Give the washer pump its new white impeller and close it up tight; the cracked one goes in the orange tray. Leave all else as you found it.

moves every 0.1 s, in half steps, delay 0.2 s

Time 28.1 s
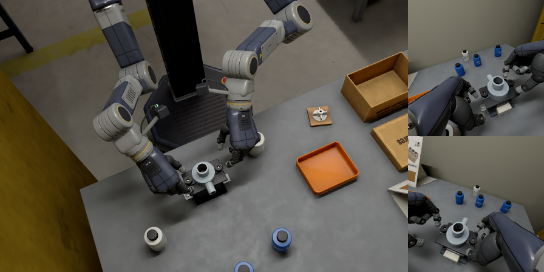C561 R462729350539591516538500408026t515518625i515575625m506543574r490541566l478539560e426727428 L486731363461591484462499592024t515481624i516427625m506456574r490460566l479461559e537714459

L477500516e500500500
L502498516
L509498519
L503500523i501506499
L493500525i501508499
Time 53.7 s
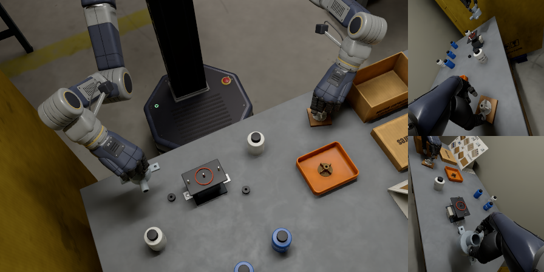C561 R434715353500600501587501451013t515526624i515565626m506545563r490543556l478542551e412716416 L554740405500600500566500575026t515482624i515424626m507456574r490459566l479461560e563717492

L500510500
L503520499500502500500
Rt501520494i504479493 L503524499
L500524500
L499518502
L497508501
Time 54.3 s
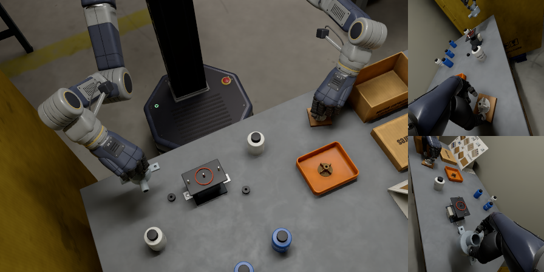C561 R434715353500600501587501451013t515526624i516565626m506545563r490543556l478542551e412716416 L554744404500600500566500575026t515482624i515424626m507456574r490459566l479461560e562718492

L497504501
hold
L499500502
hold
Rt504520494
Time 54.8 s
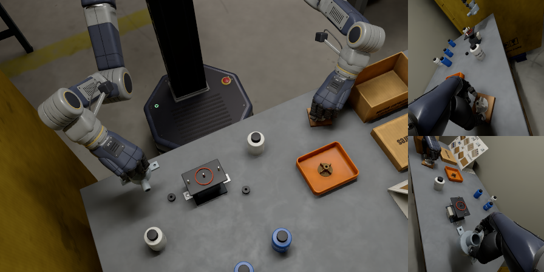C561 R434715353500600501587501451013t514526624i517565626m506545563r490543556l478542551e412716416 L554746404500600500566500575026t515482624i515424626m507456574r490459566l479461560e562719493

hold
L499500502t500496500i500506499
L499502502t500488500i501514499
L497504503e504496502
Lt500489500i501512500
Lt500490500i500504500
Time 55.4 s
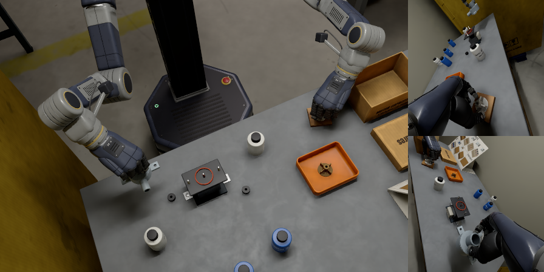C561 R434715353500600501587501451013t515526624i517565626m506545563r490543556l478542551e412716416 L554747404500600500566500575015t515475624i515433625m507456574r490459566l479461560e562719493

L499498502t500497500i500504500
Lt500501500
Lt500497498i501508498m500500499r500500499l500500499
L499498502t501490496i502511496m500500497r500500497l500500497
L499488502t501492498i501506498l501500497
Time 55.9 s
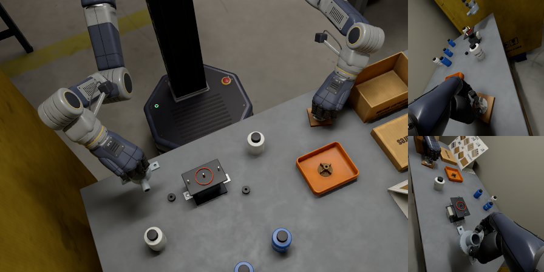C561 R434715353500600501587501451013t515526624i517565626m506545563r490543556l478542551e412716416 L554747404500600500566500575005t515468625i516440625m507456574r490459566l479461560e562719493

L500478500t501492498i501506498m500500497r500500497
L498470499m500500497r500500497l501499497
L497470501i501507498m500500497
L497476501t500492498m500500497r500500497
L499484502i501508498m500500497r500500497l500500498
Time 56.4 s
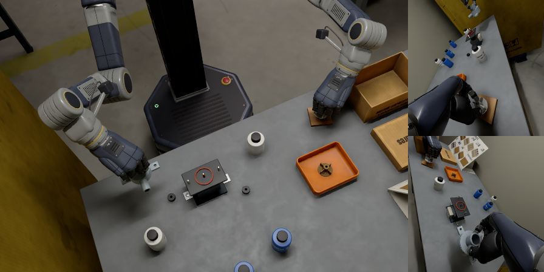C561 R434715353500600501587501451013t515526624i517565626m506545563r490543556l478542551e412716416 L554743404500600500566500575003t515467624i516442625m507456570r490460562l479461556e563717492

L499490502t501491497m500500497l500500498
Rt504520494 L497494501i501509497m500500497r500499497l500500498
Lm500500497l500499498
Lt501491498i502510497
Lm500499498r499499499
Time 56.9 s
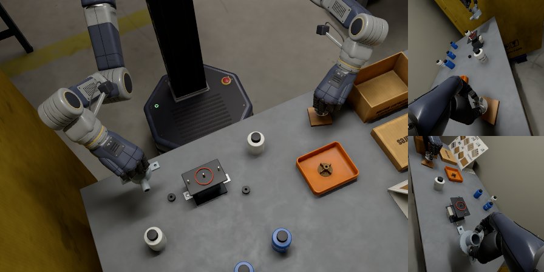C561 R434715353500600501587501451013t516526624i517565626m506545563r490543556l478542551e412716416 L554739404500600500566500575003t515466624i516442625m507456565r490459558l479460553e564716491

Lt501489497l500499499
L497498501i501510496r499499499
L486490496500498500500i501511496r500499499
L473482488500496500500t501488497
L454476475498494499500t502488496
